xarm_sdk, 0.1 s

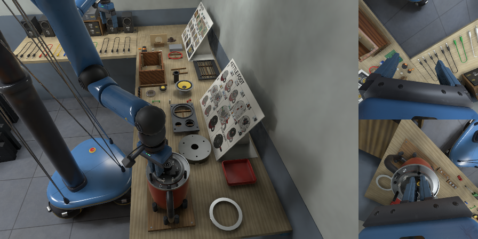R 68 -695 218, 0 0 -100, -21 98 0, 13. L 520 309 271, 0 0 -100, -16 99 0, 94. Base. Camera -157 -1033 841, 49 51 -70, 72 -69 0
right.set_servo_cartesian([67.9, -695.0, 218.1, -179.9, 0.1, -168.0])
right.set_gripper_position(119)
left.set_servo_cartesian([520.2, 309.0, 270.7, -180.0, 0.0, -170.8])
left.set_gripper_position(850)
base.move(0.0, 0.0, 0.0)

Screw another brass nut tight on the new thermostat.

right.set_servo_cartesian([67.8, -695.0, 218.0, -179.9, 0.1, -168.1])
right.set_gripper_position(11)
left.set_servo_cartesian([520.3, 308.8, 270.7, -180.0, -0.1, -170.8])
base.move(0.0, -0.1, 0.0)
